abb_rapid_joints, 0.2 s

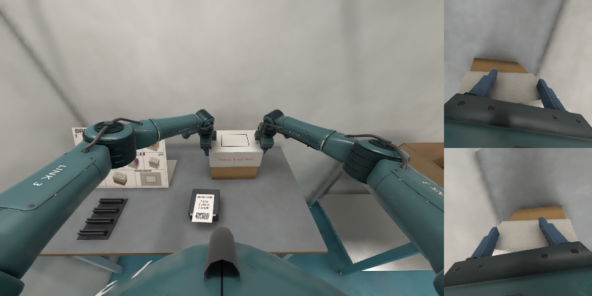R joints 74 22 -84 53 -113 62 123, 674 -191 163, 37 2 -93, -93 -2 -37, 82. L joints 82 5 -104 45 -103 59 -42, 668 71 166, 37 2 -93, 93 1 37, 82. Torso joints 473. Base. Head 0 42. Camera 112 0 648, 74 0 -67, 0 -100 0
T_ROB_R: MoveAbsJ [73.9,22.4,-84.4,52.8,-112.8,61.7,123.2], vmax, fine, tool0;
T_ROB_R: g_MoveTo 81.7;
T_ROB_L: MoveAbsJ [81.8,5.0,-103.6,44.6,-102.9,58.9,-42.0], vmax, fine, tool0;
T_ROB_L: g_MoveTo 81.6;
Set_torso [473.0];
Set_base [0.0,0.0,0.0];
Set_head [0.0,41.9];

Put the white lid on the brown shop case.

T_ROB_R: MoveAbsJ [73.9,23.1,-84.3,53.5,-112.4,61.8,122.6], vmax, fine, tool0;
T_ROB_L: MoveAbsJ [82.0,5.9,-103.7,45.9,-103.0,59.0,-41.5], vmax, fine, tool0;
Set_base [-0.1,0.0,0.0];
Set_head [0.1,41.9];
